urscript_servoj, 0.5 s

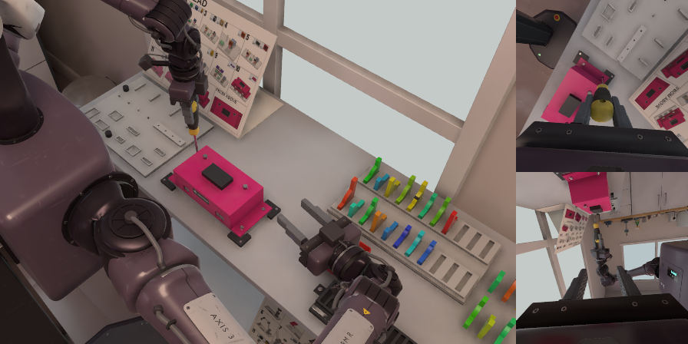R joints 86 100 -116 110 -9 70 54, 374 -269 237, 14 99 -6, -99 14 4, 50. L joints 121 30 -122 110 -66 20 108, 450 118 190, 0 -1 -100, 86 51 0, 31. Torso joints 819. Base. Camera -76 -599 1038, 46 44 -77, 69 -73 0
servoj([1.4978, 1.7419, -2.0187, 1.9193, -0.1638, 1.2240, 0.9370]) # right
rq_move(138) # right
servoj([2.1161, 0.5156, -2.1263, 1.9235, -1.1509, 0.3444, 1.8896]) # left
rq_move(183) # left
set_torso([0.819])
set_base([0.000, 0.000, 0.0000])

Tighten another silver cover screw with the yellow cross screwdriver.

servoj([1.4978, 1.7400, -2.0207, 1.9183, -0.1617, 1.2231, 0.9374]) # right
servoj([2.1866, 0.4782, -2.2223, 1.9339, -1.0644, 0.3885, 0.7671]) # left
rq_move(255) # left
set_base([0.000, 0.000, 0.0002])
